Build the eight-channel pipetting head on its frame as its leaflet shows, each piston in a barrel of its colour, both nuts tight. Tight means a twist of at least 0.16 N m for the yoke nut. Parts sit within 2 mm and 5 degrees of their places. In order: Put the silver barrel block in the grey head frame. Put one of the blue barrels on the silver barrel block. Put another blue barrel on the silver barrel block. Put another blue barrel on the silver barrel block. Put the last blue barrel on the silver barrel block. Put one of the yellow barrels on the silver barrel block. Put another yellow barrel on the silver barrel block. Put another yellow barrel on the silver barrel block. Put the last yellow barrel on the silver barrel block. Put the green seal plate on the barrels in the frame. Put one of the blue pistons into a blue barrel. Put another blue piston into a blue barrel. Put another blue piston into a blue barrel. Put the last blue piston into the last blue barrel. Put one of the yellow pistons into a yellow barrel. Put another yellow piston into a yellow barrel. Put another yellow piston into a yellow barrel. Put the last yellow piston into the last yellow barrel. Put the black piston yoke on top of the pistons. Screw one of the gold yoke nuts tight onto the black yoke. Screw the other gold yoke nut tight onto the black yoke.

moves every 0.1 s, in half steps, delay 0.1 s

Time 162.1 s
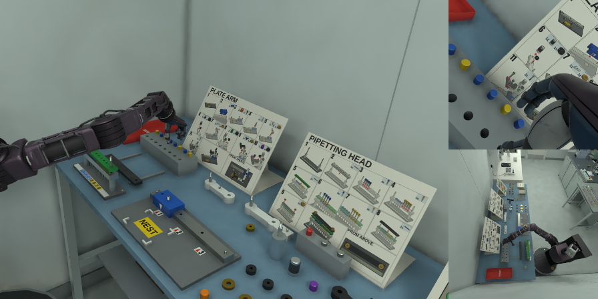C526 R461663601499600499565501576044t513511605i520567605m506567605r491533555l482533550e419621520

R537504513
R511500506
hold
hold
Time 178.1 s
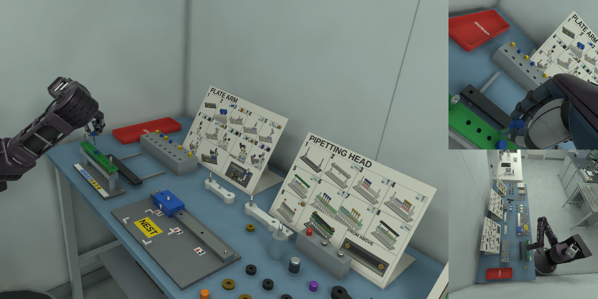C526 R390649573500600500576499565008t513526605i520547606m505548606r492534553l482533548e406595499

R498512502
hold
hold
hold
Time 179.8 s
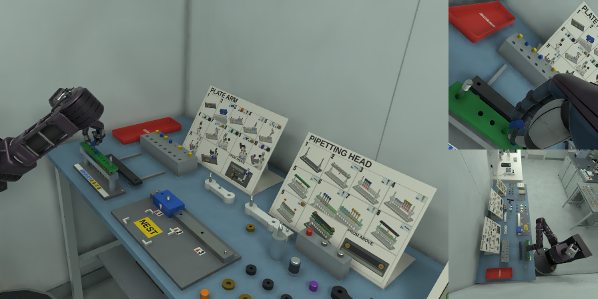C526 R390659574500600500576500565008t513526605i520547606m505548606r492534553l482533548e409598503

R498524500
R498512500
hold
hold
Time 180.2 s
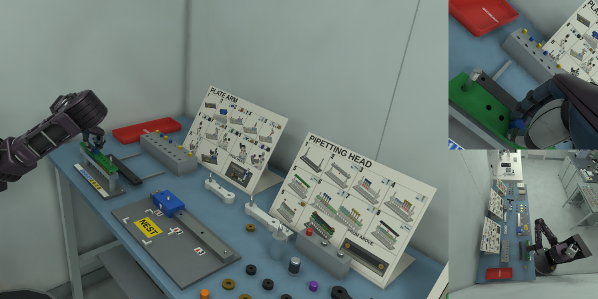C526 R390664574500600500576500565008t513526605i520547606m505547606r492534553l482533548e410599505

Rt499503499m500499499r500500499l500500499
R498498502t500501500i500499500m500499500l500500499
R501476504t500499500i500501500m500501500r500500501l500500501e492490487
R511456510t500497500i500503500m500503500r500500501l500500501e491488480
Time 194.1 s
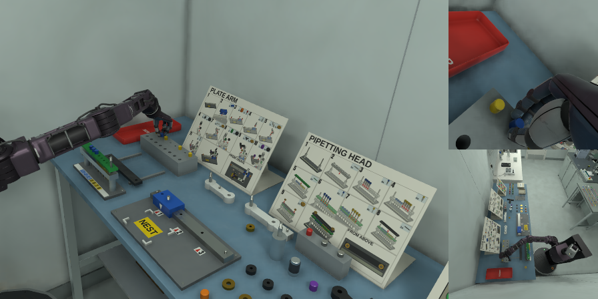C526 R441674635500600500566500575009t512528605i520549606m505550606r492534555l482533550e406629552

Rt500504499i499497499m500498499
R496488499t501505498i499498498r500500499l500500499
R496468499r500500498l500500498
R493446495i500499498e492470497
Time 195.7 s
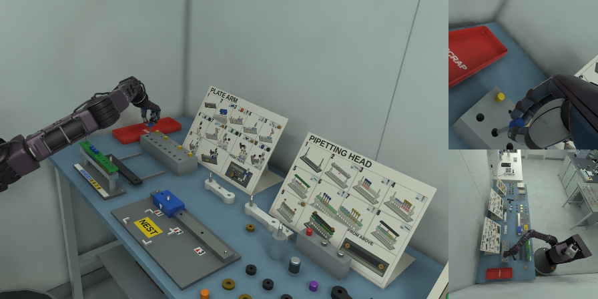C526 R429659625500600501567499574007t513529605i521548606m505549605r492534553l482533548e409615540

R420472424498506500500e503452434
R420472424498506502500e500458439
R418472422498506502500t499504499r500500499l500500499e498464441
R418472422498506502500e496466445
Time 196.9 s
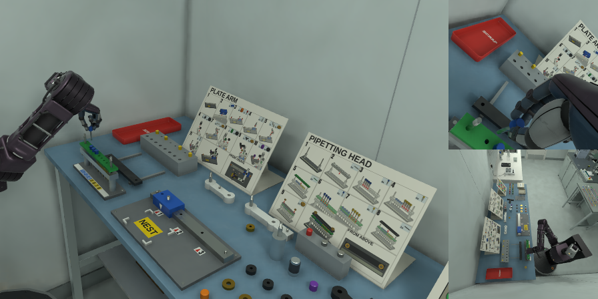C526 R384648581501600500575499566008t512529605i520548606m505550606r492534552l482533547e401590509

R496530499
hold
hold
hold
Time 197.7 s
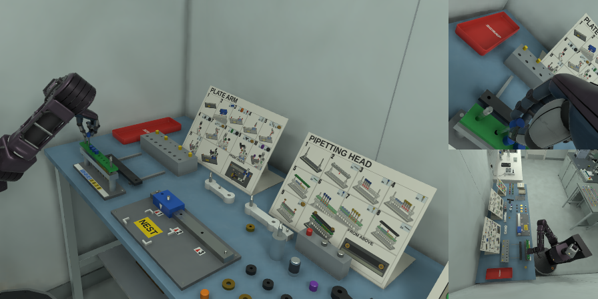C526 R384653581500600500576500565008t512529605i521548606m505550606r492534552l482533547e402590510

hold
R498504500t501504499
hold
hold
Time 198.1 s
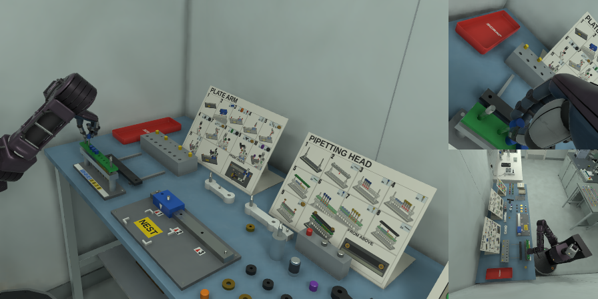C526 R384655581500600500576500565008t512529605i521548606m505550606r492534552l482533547e402590511

hold
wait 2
R500500502
R500500502500500498500
hold
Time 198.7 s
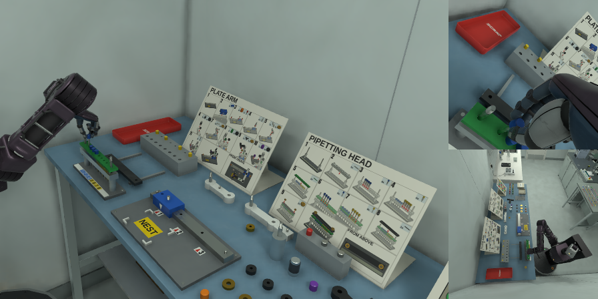C526 R384655581500600500576500565008t513528605i521548606m505550606r492534552l482533547e402590511

hold
R498512502
R496524501
R496536501
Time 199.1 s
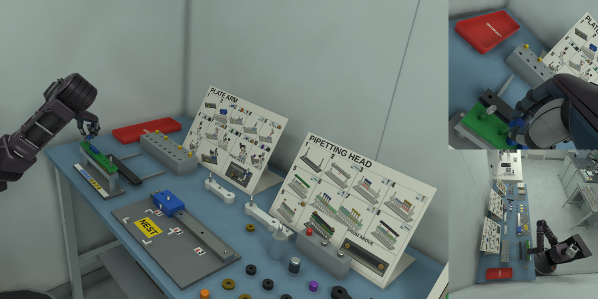C526 R384657581501600500576500565008t513528605i521548606m505550606r492534552l482533547e402590512

R498538502
R498532502
R498524502e501504510
Re497500504
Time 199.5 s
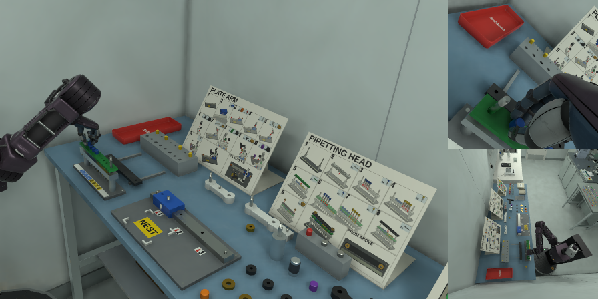C526 R383663581500600500576500565008t513528605i521548606m505550605r492534552l482533547e403593516

R498504500
hold
hold
Rt500503499
R500496502500498500500t500501500i500499500m500499500
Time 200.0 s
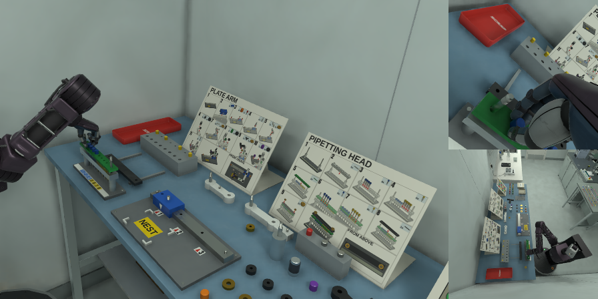C526 R383664581500600500576500565007t513528605i520548605m505549605r492534552l482533547e403592516

R506476503t500499500i500501500m500501500
R518458504t500497500i500503500m500503500
R551462509t500495500i500506500m500506500
R587482516500498500500t500493499i500510500m500508500r500500501l500500501
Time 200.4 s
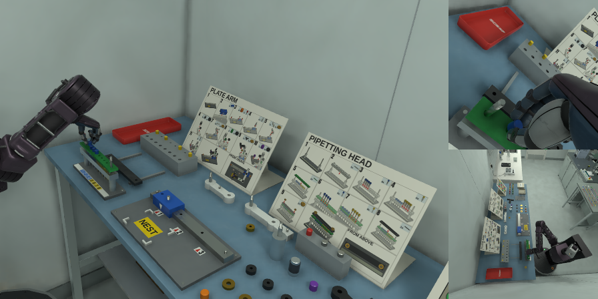C526 R386659582500600500575500566012t513525605i520549605m505551605r492534552l482533547e404593511

R608500519500496500500t500495500r500500502
R614508520500494500500e547560470
R612512520500494498500r500500502l501500501e542558478
R612514520500494498500t500501500l501500501e538560485
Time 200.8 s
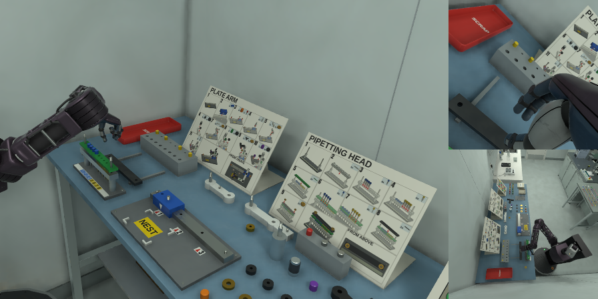C526 R405658585499600500574501568025t513520605i520558605m505558605r492534554l482533548e411601506

R612512522l500500501e533560493
R614512522500496498500l500500501e531562498
R612514520500496498500
R610512520502494498500
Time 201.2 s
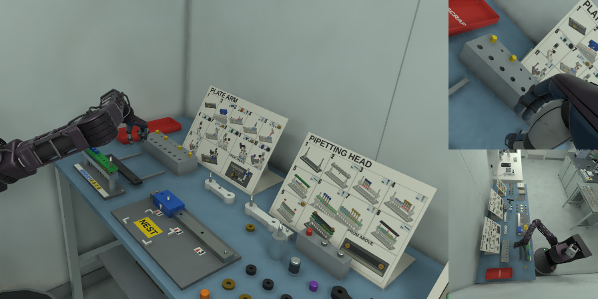C526 R428661589500600499571501570025t513521605i520558605m505558605r492534555l482533549e418613505

R610510522502494498500
R612510522
R610512522500496498500
R608514521500494498500
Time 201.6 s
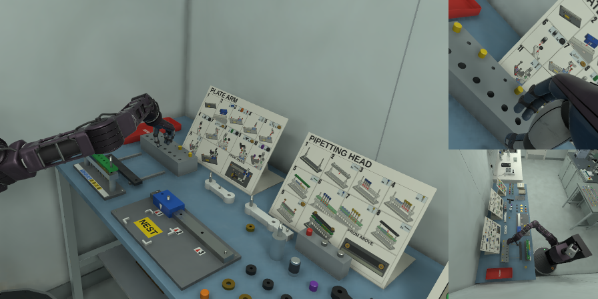C526 R454664593499600499569501573025t513521605i520558605m505558605r492534555l482533550e421621512

R596522520
R580532517502496498500
R547540511
R517542506
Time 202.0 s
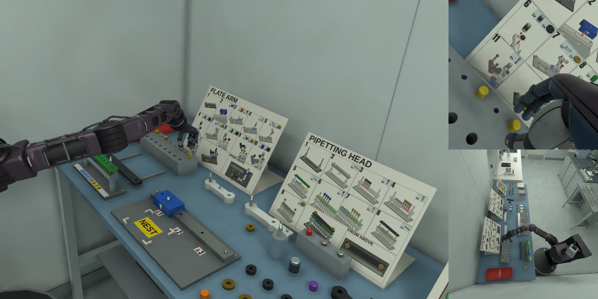C526 R471669596499600499566501575025t513521605i520558605m505558605r492534555l482533550e421626522

R500526502
R496510501
hold
hold
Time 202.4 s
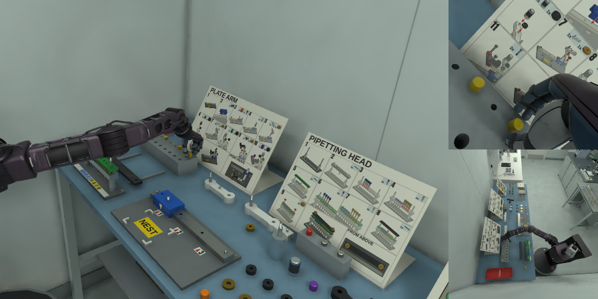C526 R474674596500600500566500575025t513521605i520558605m505558605r492534555l482533550e421630523

hold
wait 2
R496496499
hold
hold
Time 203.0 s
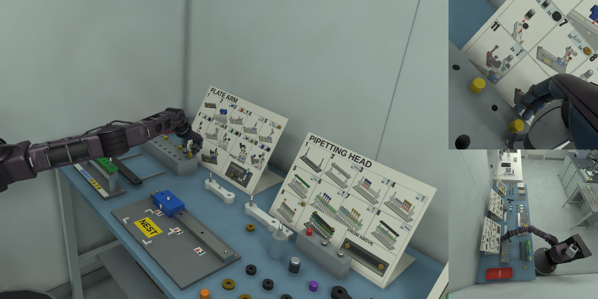C526 R474674597500600500566500575025t513521605i520558605m505558605r492534555l482533550e421630523

hold
Rt500506500i499494500m500495500
hold
Ri500494500m500495500
Rt500505500i500494500m500494500
Rt500505500i500494500m500495500
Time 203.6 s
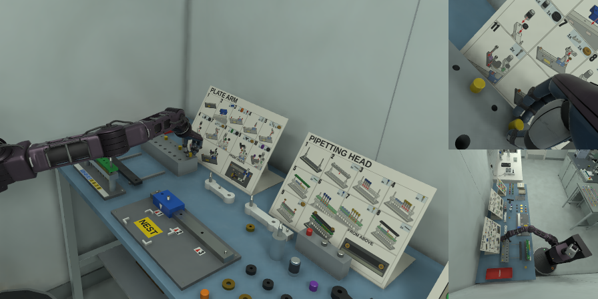C526 R474674597500600500566500575015t513526605i520553606m505554605r492534555l482533550e421630523

Rt500505500i500494500m500494500
Rt500501500i500493500m500499500
Rt500504499i499498499m500498499
R496488499r500500499l500500499e498488502
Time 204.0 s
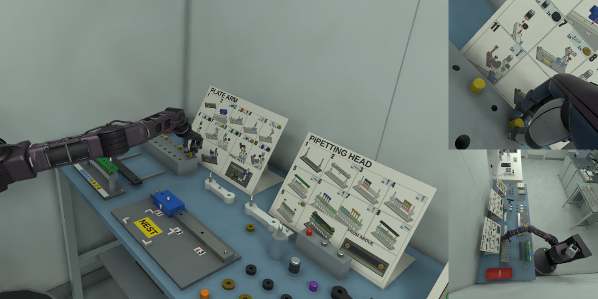C526 R474674597500600500566500575008t513528605i521548607m505549606r492534555l482533550e421630523

R496470499i499500498r500500498l500500498
R493446495
R486432488
R475438478
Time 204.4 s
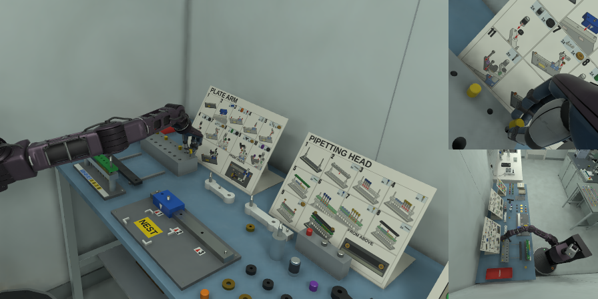C526 R473667596500600500566500575008t512528605i520549605m505550606r492534553l482533548e420625522

R460462468
R462486468
hold
hold
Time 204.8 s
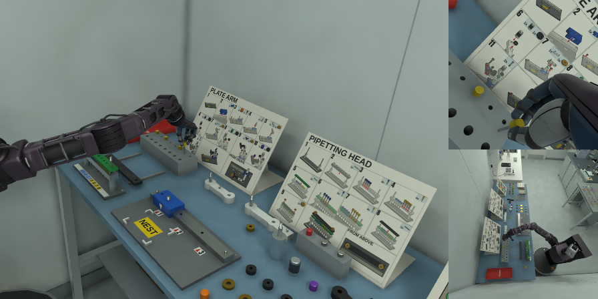C526 R468661591500600500566500575008t513528605i520549605m505550606r492534553l482533548e421622514

hold
hold
R476492486500498500500
R452486471e499486447
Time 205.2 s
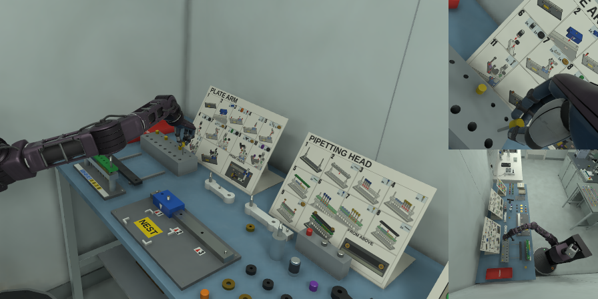C526 R467661591500600500566500575008t513528605i520549605m505550606r492534553l482533548e421622513

R428478455500496500500e496482425
R411474445500494500500
R403472442500494500500
R401472442500494502500
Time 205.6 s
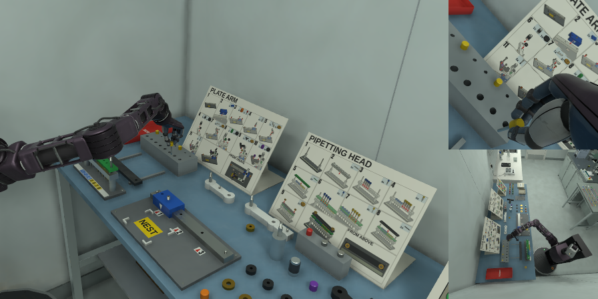C526 R455658583501600500564499577008t513528605i520549605m505550606r492534553l482533548e421620500

R401472442498494502500
R403472442498494502500
R401472440498494502500
R403472440498494502500e489510450
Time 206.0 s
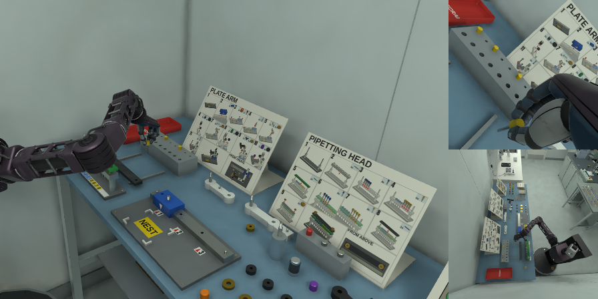C526 R435652571501600500561499579008t513528605i520549605m505550606r492534553l482533548e419622486

R401472442500494502500e484502453
R405476444498494502500e480488455
R413490447498494502500e478486456
R427506457e481492463
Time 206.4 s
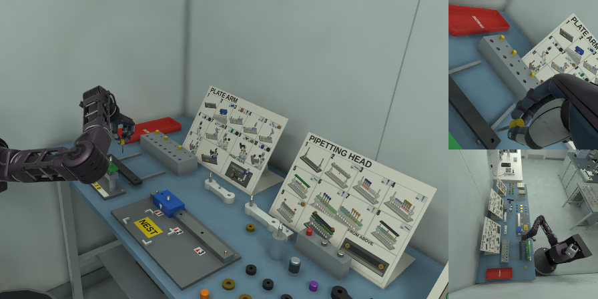C526 R416647560501600501558499582008t513528605i520549605m505550606r492534553l482533548e416623476

R453526475
R479538489
R496528499
R500512502
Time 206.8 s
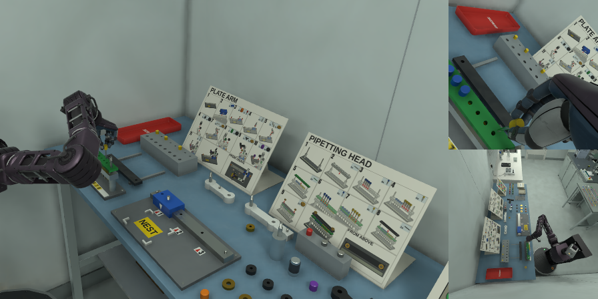C526 R406651553500600500557500582008t513528605i520549605m505550606r492534553l482533548e414624472

hold
hold
hold
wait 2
R500500502
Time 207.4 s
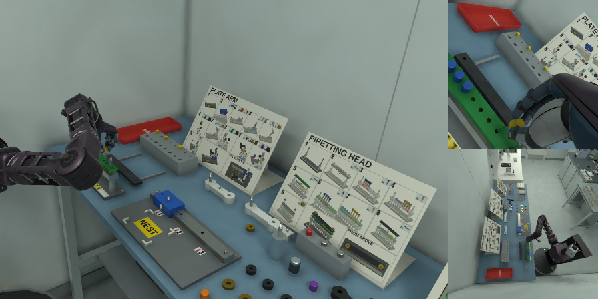C526 R406653554500600500557500582008t513528605i520549605m505550606r492534553l482533548e415624472

hold
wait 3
R498502500
R498508500
R498512502
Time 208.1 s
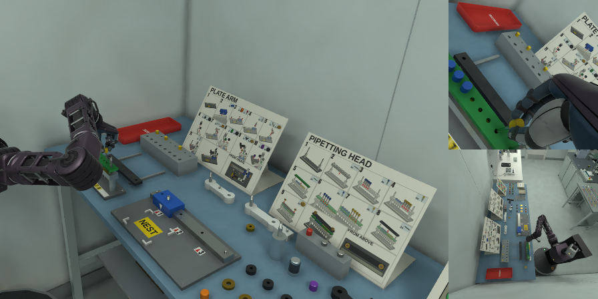C526 R406653553500600500557500582008t513528605i520549605m505550606r492534553l482533548e415625471

R498510502
hold
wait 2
R498500502
R498504500
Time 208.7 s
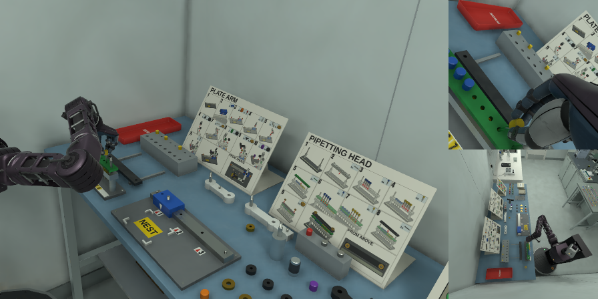C526 R406655553500600500557500582008t513528605i520549605m505550606r492534553l482533548e415626471

R498508500
R500510500
R500508502
hold
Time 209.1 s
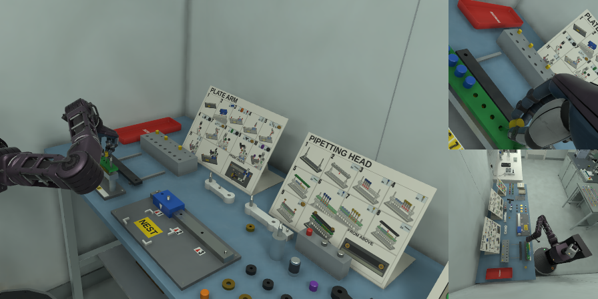C526 R407657553500600500557500582008t513528605i520549605m505550606r492534553l482533548e415627471

hold
hold
R495516503e508520503
R495532507
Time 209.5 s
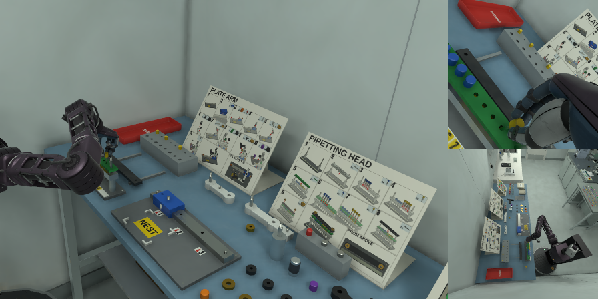C526 R406658554500600500556500583008t513528605i520549605m505550606r492534553l482533548e416628472

R497538508
R497530506
R498518502
hold
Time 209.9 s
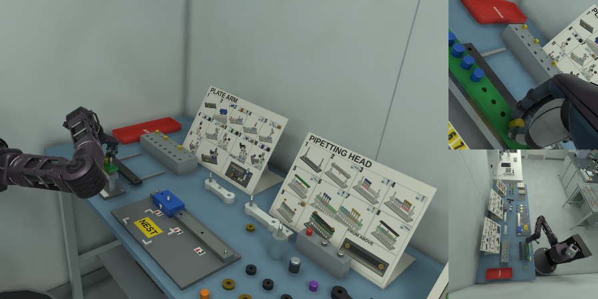C526 R406664554500600500557500582008t513528605i520549605m505549606r492534553l482533548e417631472

hold
R498500502500498498500i500499500e502510498
R500496502t500501500m500499500e504514503
R503478507500500500500t500499500i500501500m500501500e503500507
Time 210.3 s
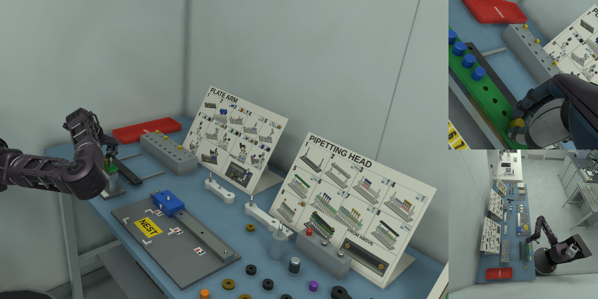C526 R406664554501600500556500583008t513528605i520549605m505549606r492534553l482533548e417632472

R512458514t500497500i500503500m500503500e499476508
R537462540500504500500t500495500i500506500m500506500e503462525
R562482563t500492499i500509500m500508500r500500501l500500501e506460541
R578504580500504500500t501493499i500507500r500500502e509462554
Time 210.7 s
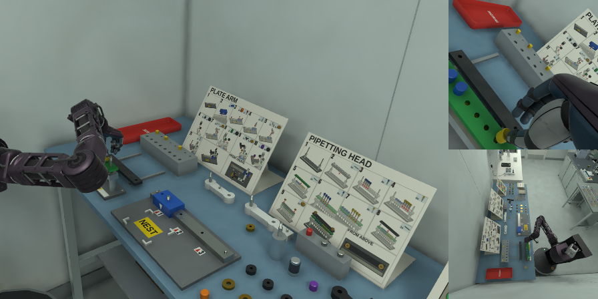C526 R411658559500600500557500582017t512524605i520553605m505553606r492534553l482533548e417628475

R581512582500506500500t500497499
R581514582500506498500l500500501
R579516582502506498500
R580516580502506498500t500501500e510494574
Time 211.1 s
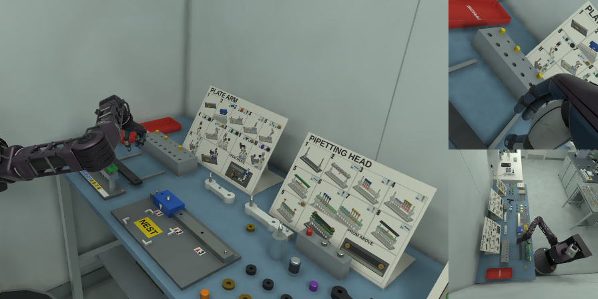C526 R428660575500600499560501580026t513519604i520558605m505558606r492534555l482533549e419621487

R580514580502506498500l501500501e509502580
R582514580e504500585
R582514580502504498500
R580514580501506496500
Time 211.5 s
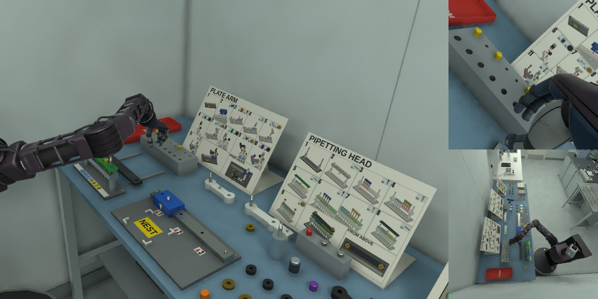C526 R444663591499600499562501578026t513520604i520558605m505558606r492534555l482533550e421619504

R578516578501506496500
R571526571502506498500
R559536557
R533542535
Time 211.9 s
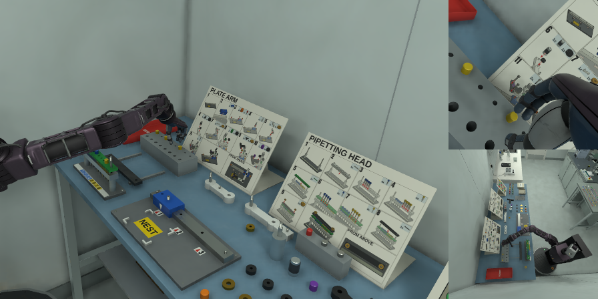C526 R460667606499600500565501576025t513520604i520558605m505558606r492534555l483533550e419623524

R512542514
R502528502
hold
hold
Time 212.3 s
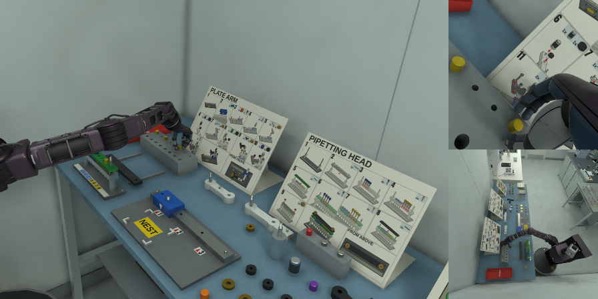C526 R463674609500600500566500576025t513520604i520558605m505558606r492534555l483533550e418629531

R496498499
hold
hold
Rt500505500i500495500m500494500
hold
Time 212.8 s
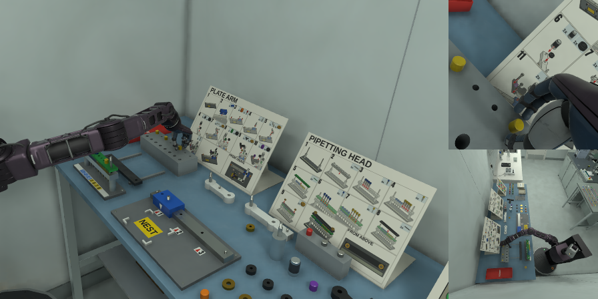C526 R463675609500600500566500576025t513520604i520558605m505558606r492534555l483533550e418629531

Ri500494500m500494500
Rt500504500i500494500m500494499
Rt500503500i500494500m500494499
Rt500504500i500494500m500494500
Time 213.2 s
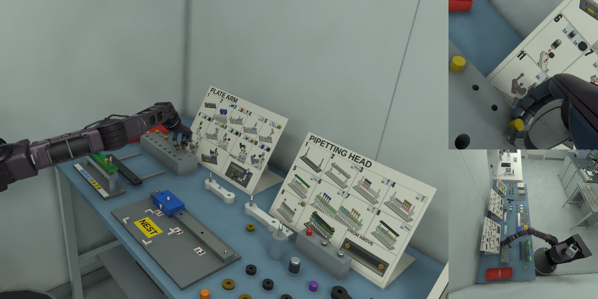C526 R463675609500600500566500575012t513526604i520551606m505550605r492534555l483533550e418629531

Rt500504500i500494500m500495500
Rt500499500i500494500m500501500
R498488500t500504499i499498499m500498499
R498468500r500500499l500500499
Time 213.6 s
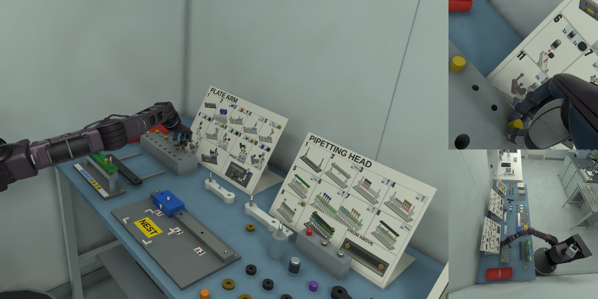C526 R463674609500600500566500575009t513526605i521546607m505548606r492534555l483533550e418629531

R493446495t501507499i499498499m500496499r500500498l500500498e494470497
R484432488t501506499m500497499
R473440478
R462464468
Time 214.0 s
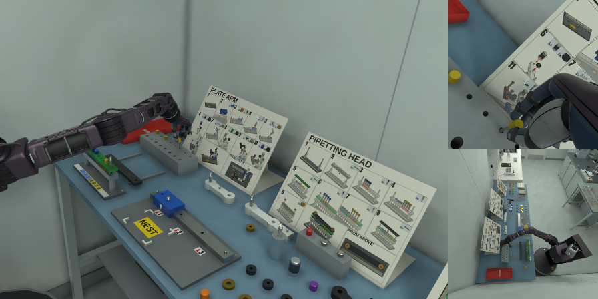C526 R461664608500600500566500575008t513527605i520547606m505547606r492534553l482533548e418624530

R464486469
R478496483
hold
hold
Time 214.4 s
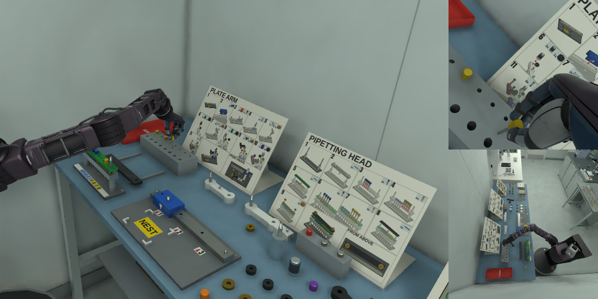C526 R456661603500600500566500575007t513527605i521547606m505547606r492534553l482533548e419620522

hold
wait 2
R496498497
hold
R496496497
